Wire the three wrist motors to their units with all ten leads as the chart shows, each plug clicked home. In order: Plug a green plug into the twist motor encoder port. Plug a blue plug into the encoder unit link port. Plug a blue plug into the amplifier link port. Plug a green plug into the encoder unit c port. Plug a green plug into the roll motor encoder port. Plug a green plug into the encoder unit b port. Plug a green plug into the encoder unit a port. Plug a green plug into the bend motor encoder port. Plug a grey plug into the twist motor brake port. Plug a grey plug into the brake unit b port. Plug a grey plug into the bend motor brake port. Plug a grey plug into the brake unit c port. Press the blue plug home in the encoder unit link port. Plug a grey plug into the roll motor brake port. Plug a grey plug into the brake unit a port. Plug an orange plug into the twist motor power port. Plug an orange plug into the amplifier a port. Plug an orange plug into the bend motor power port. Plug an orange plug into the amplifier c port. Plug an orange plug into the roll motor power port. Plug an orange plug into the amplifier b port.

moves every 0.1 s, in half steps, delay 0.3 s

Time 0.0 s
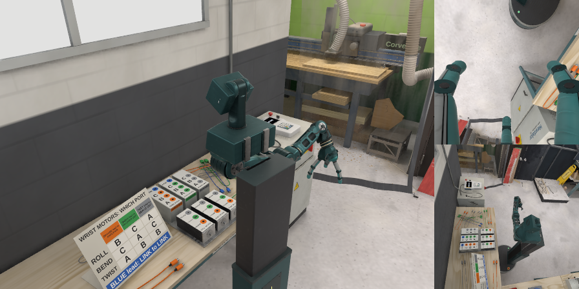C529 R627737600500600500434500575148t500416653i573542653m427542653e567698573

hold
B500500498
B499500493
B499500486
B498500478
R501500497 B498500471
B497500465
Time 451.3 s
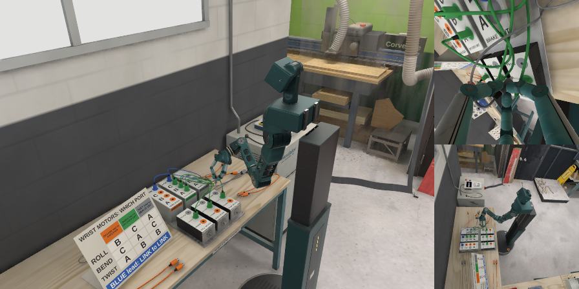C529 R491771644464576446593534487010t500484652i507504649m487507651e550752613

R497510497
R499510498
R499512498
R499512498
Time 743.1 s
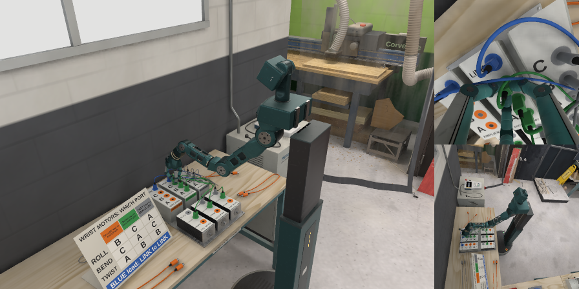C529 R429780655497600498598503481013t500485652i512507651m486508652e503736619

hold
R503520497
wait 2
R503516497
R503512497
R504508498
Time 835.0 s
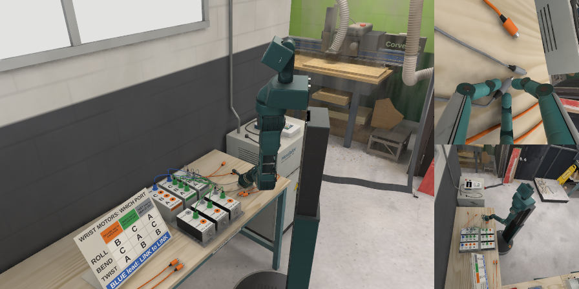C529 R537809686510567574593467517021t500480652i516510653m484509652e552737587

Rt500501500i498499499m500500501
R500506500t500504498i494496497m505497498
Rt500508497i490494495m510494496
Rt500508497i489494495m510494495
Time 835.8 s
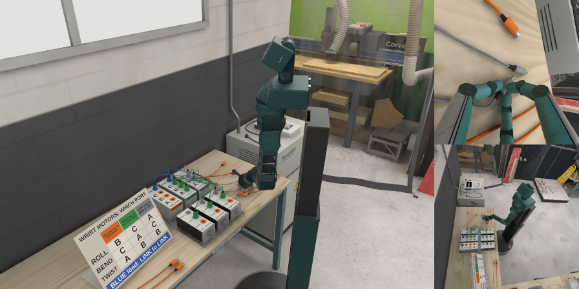C529 R537810686510567574593467517009t500484651i507504648m487507651e552737587

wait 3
R500496500
R500490500
R498488501t500506498i500499500m507495497
R498486501t500505498i502501501m505496497
R499486498m505496497
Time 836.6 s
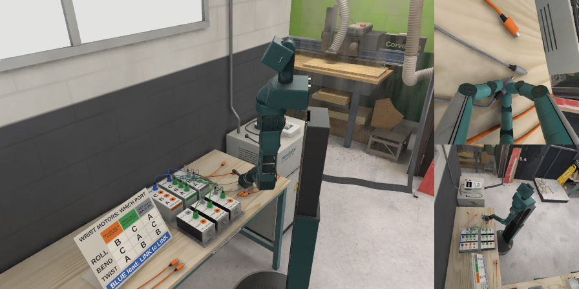C529 R537810686510567574593468517008t500484651i506503648m487507651e552737587

R499486498t500503498i504502502m503497498
R502492499t500502499m502498499
Rm502498499
R500500500m502498499
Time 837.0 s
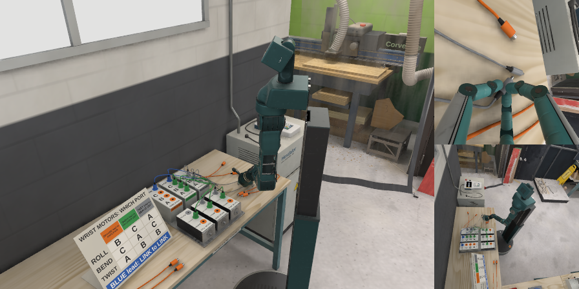C529 R537807686510567574593468517009t500484652i506504648m487507651e552737586

Rt500503499m503497499
R500498500t500504499i499500500m504497498
R500492500m504496498
R500484500t500505498i498499499m505496497
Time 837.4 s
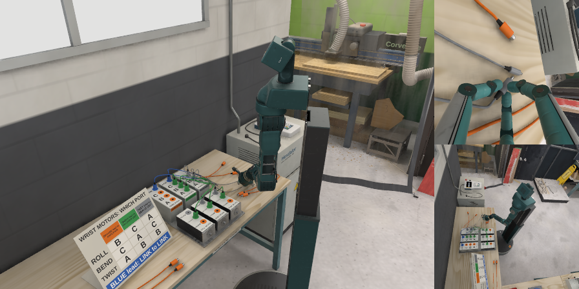C529 R537806686510567574593468517012t500483652i509505650m487508651e552737585

R498482501m505496497
R498482501m505496497
R491484499496498502500m505496498
R482484494493498505500
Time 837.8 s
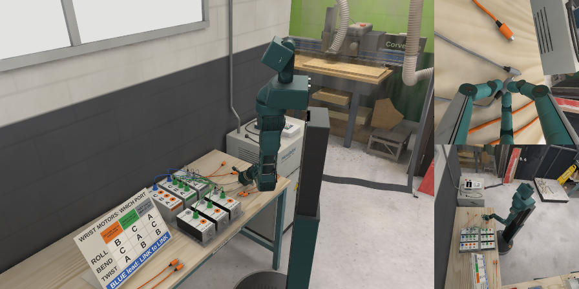C529 R537804686510567574593468517011t500483652i508505650m487508652e552737585

R470478491490496508500
R463472485489496509500
R460468486486496508500
R459468485484494509500
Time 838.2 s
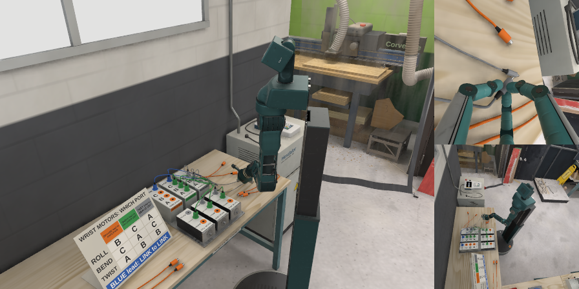C529 R535801686508569572593469518010t500484652i507504649m487508652e552737584

R460466486486494508500
R459464485486496508500
R459464485485496506500
R459466485485496506500
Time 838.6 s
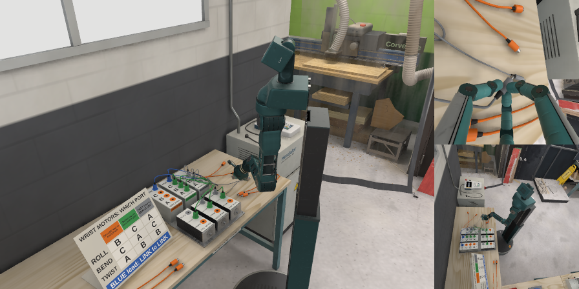C529 R527794683502576565594477524010t500484652i507504649m487508652e551737584

R458466483485496506500
R458464483485496506500
R460464482487496505500
R462466481487496505500
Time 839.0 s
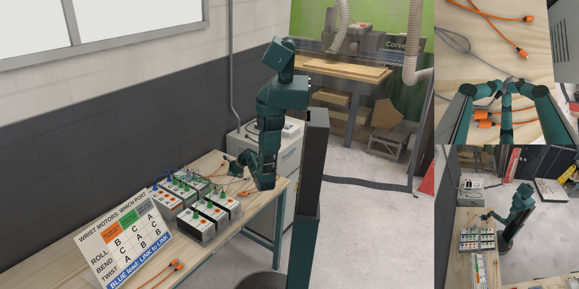C529 R518787679496582557594484529010t500484652i507504649m487508652e551737587

R462468481484496504500
R460466482484496504500
R459466480486496504500
R461466479486496504500
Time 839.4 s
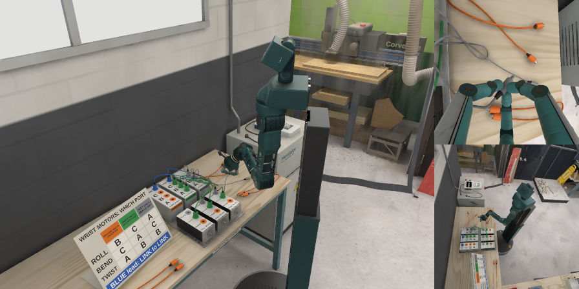C529 R509780674491587548594491533010t500484652i507504649m487508652e549737590

R463466479486496504500
R465468478486496504500
R467468477486496504500m505496497
R466468475486496504500
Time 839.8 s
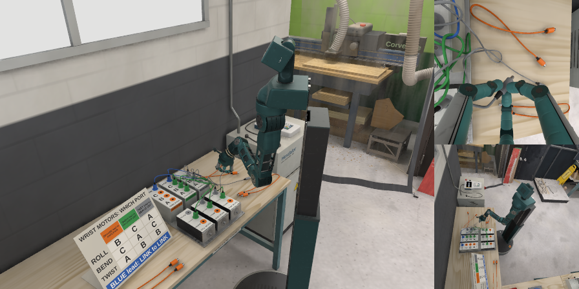C529 R501773670488591539593497536010t500484652i507504649m487507652e547736594

R463468474486496504500
R462470472486496502500
R462470470487496501500
R461472469487496501500
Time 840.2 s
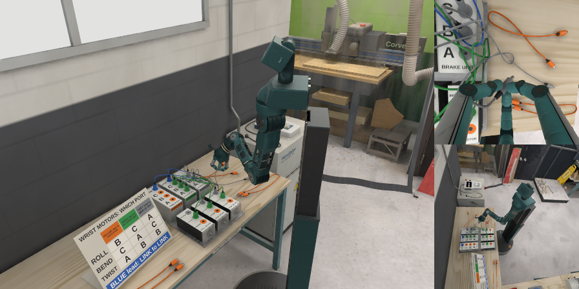C529 R493766665485594529592503539010t500484652i507504649m487507652e544735598

R463472468486496502500m505496497
R465474467486496502500m505496497
R466478466486496502500m505496497
R468482464486496502500m504496497
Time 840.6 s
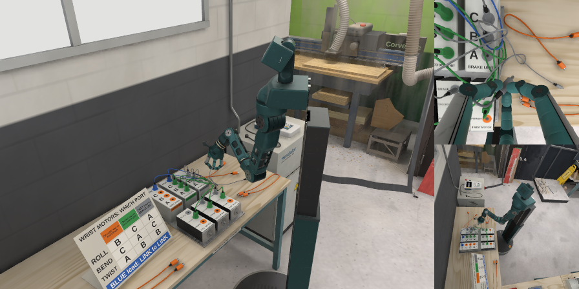C529 R485760658484597520591507541010t500484652i507504649m487507652e540734602

R469484461486496502500m504496497
R468484459484496502500m504496497
R467486457484494502500m505496498
R467490457485494500500m504496498
